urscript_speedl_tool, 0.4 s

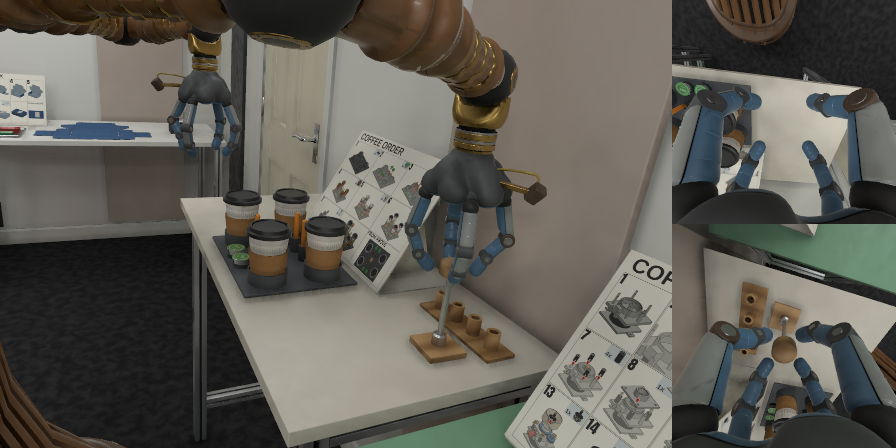R 211 294 711, 0 100 0, -99 0 10, 52, tips 0 -36 179, 36 0 179, 0 36 179, -36 0 179. L -304 245 1213, 0 100 0, -97 0 25, 93, tips 0 56 179, 56 0 178, 0 -56 179, -56 0 178. Base. Camera 453, 3 33 94, 100 -9 0

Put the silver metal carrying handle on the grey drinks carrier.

speedl(in_tool([0.000, 0.000, 0.000, 0.00, 0.00, 0.00]), a=5) # right
rq_move(221) # right
set_thumb([0.000, 0.019, -0.006]) # right
set_index([-0.026, 0.000, -0.009]) # right
set_middle([0.000, -0.023, -0.009]) # right
set_ring([0.024, 0.000, -0.009]) # right
speedl(in_tool([0.000, 0.000, 0.000, 0.00, 0.00, 0.00]), a=5) # left
rq_move(134) # left
set_thumb([0.000, 0.000, 0.000]) # left
set_index([0.000, 0.000, 0.000]) # left
set_middle([0.000, 0.000, 0.000]) # left
set_ring([0.000, 0.000, 0.000]) # left
set_base([0.000, 0.000, 0.000])
